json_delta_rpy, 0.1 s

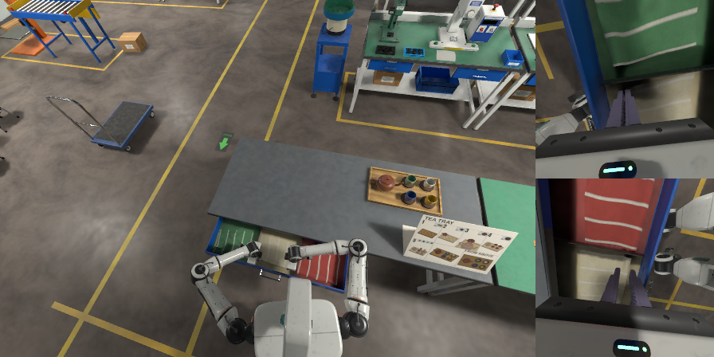R 369 -17 804, 2 5 -100, -96 29 0, 22. L 431 197 707, 0 0 -100, 94 -33 0, 4. Base. Camera 70 21 2284, 52 4 -85, -5 -100 -8

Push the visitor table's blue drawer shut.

{"right": {"position": {"x": -0.6, "y": -1.3, "z": 1.0}}, "left": {"position": {"x": -0.2, "y": 0.0, "z": 1.9}, "grip": 0.05}}
